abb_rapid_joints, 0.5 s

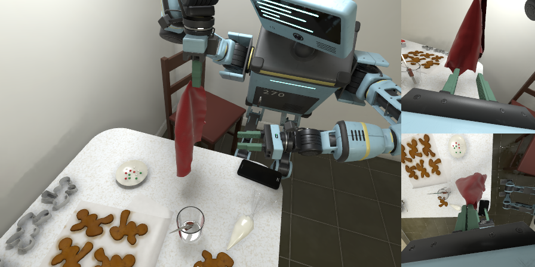R joints 165 37 -91 71 112 -115 -59, 540 -280 401, 10 3 -99, -99 -13 -11, 2. L joints 133 23 -107 108 -62 -10 -25, 502 -137 192, 19 -98 -10, -98 -19 -1, 40. Torso joints 276. Camera 1030 -127 722, -68 -19 -70, -30 95 4
T_ROB_R: MoveAbsJ [164.5,37.5,-91.4,71.1,111.7,-115.2,-58.6], vmax, fine, tool0;
T_ROB_R: g_MoveTo 1.7;
T_ROB_L: MoveAbsJ [132.6,23.4,-106.9,108.4,-62.0,-10.4,-25.3], vmax, fine, tool0;
T_ROB_L: g_MoveTo 39.9;
Set_torso [276.1];

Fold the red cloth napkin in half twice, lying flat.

T_ROB_R: MoveAbsJ [164.5,37.5,-91.3,71.1,111.7,-115.2,-58.6], vmax, fine, tool0;
T_ROB_R: g_MoveTo 2.9;
T_ROB_L: MoveAbsJ [132.6,23.3,-107.1,108.4,-61.9,-10.5,-25.4], vmax, fine, tool0;
